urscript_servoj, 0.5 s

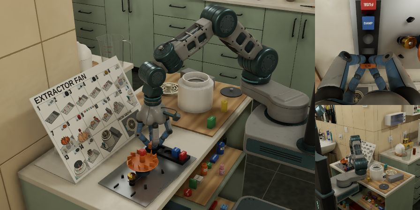R joints 26 -86 40 85 0 55 20, 433 321 34, 0 0 -100, 76 65 0, 19, tips 0 -20 156, 17 0 156, 0 18 156, -22 0 156. Torso joints 523. Base. Camera -175 1287 797, 46 -75 -47, -86 -51 -1
servoj([0.4497, -1.5067, 0.7055, 1.4793, 0.0071, 0.9572, 0.3490])
rq_move(226)
set_thumb([0.000, -0.020, 0.156])
set_index([0.017, 0.000, 0.156])
set_middle([0.000, 0.018, 0.156])
set_ring([-0.022, 0.000, 0.156])
set_torso([0.523])
set_base([0.000, 0.000, 0.0000])

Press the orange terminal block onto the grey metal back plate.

servoj([0.4485, -1.5062, 0.7066, 1.4784, 0.0060, 0.9567, 0.3502])
rq_move(183)
set_thumb([0.000, -0.033, 0.157])
set_index([0.032, 0.000, 0.157])
set_middle([0.000, 0.033, 0.157])
set_ring([-0.035, 0.000, 0.157])
set_base([0.000, 0.000, 0.0003])
